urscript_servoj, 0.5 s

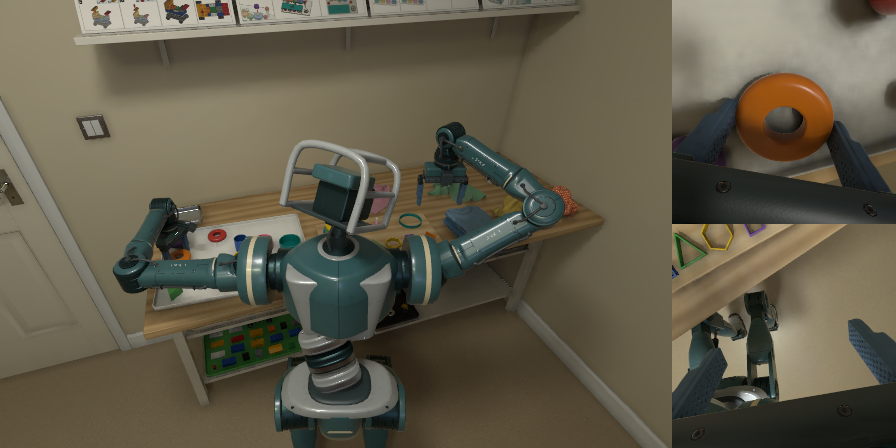R joints 0 122 39 114 -43 106 -138, 285 -303 289, 0 0 -100, 0 -100 0, 110. L joints 107 94 -104 91 -91 93 -112, 345 576 24, 0 0 -100, -95 32 0, 80. Torso joints 250. Base. Camera -686 -4 909, 81 1 -59, 1 -100 -1
servoj([0.0019, 2.1333, 0.6784, 1.9842, -0.7528, 1.8474, -2.4034]) # right
rq_move(0) # right
servoj([1.8595, 1.6455, -1.8159, 1.5897, -1.5918, 1.6173, -1.9501]) # left
rq_move(70) # left
set_torso([0.250])
set_base([0.000, 0.000, 0.0000])

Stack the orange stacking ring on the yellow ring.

servoj([1.9185, 1.6088, -1.6811, 1.5598, -1.5873, 1.8104, -1.9467]) # left
rq_move(82) # left
set_base([0.000, 0.000, 0.0001])
